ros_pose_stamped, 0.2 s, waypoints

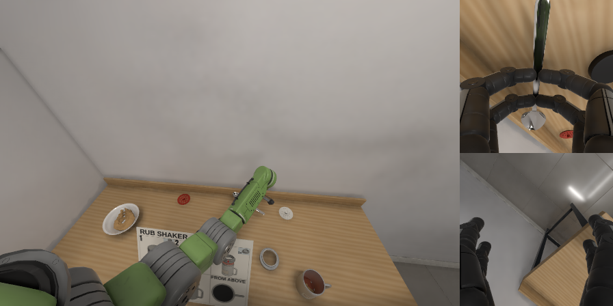R 234 -870 299, 7 -23 -97, -64 74 -22, 126, tips 18 -74 147, 18 74 147, -18 74 147, -18 -74 147. L 574 -49 87, 7 17 -98, -88 47 2, 1, tips 18 9 130, 18 -8 130, -18 -8 130, -18 6 130. Base. Head 6 41. Camera 117 4 839, 75 8 -66, 11 -99 0
right_pose: {position: {x: 0.2336, y: -0.8695, z: 0.2990}, orientation: {x: 0.339, y: -0.933, z: 0.121, w: 0.009}}
right_gripper: {position: 0.1261}
right_thumb: {thumb_x: 0.0184, thumb_y: -0.0739, thumb_z: 0.1467}
right_index: {index_x: 0.0184, index_y: 0.0737, index_z: 0.1467}
right_middle: {middle_x: -0.0184, middle_y: 0.0737, middle_z: 0.1467}
right_ring: {ring_x: -0.0184, ring_y: -0.0737, ring_z: 0.1467}
left_pose: {position: {x: 0.5742, y: -0.0491, z: 0.0869}, orientation: {x: -0.513, y: 0.854, z: 0.055, w: 0.072}}
left_gripper: {position: 0.0013}
left_thumb: {thumb_x: 0.0180, thumb_y: 0.0093, thumb_z: 0.1296}
left_index: {index_x: 0.0184, index_y: -0.0080, index_z: 0.1299}
left_middle: {middle_x: -0.0184, middle_y: -0.0079, middle_z: 0.1298}
left_ring: {ring_x: -0.0184, ring_y: 0.0064, ring_z: 0.1299}
base: {forward: 0.0000, left: 0.0000, turn_left: 0.000}
head: {pan: 0.110, tilt: 0.715}

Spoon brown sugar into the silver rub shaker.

right_pose: {position: {x: 0.2336, y: -0.8696, z: 0.2989}, orientation: {x: 0.339, y: -0.933, z: 0.121, w: 0.009}}
right_thumb: {thumb_x: 0.0184, thumb_y: -0.0738, thumb_z: 0.1467}
right_index: {index_x: 0.0184, index_y: 0.0736, index_z: 0.1467}
right_middle: {middle_x: -0.0184, middle_y: 0.0736, middle_z: 0.1467}
right_ring: {ring_x: -0.0184, ring_y: -0.0736, ring_z: 0.1467}
left_pose: {position: {x: 0.5800, y: -0.0377, z: 0.0569}, orientation: {x: -0.566, y: 0.819, z: 0.055, w: 0.069}}
left_gripper: {position: 0.0000}
left_thumb: {thumb_x: 0.0180, thumb_y: 0.0065, thumb_z: 0.1276}
left_index: {index_x: 0.0164, index_y: -0.0041, index_z: 0.1287}
left_middle: {middle_x: -0.0204, middle_y: -0.0050, middle_z: 0.1280}
left_ring: {ring_x: -0.0184, ring_y: 0.0042, ring_z: 0.1292}
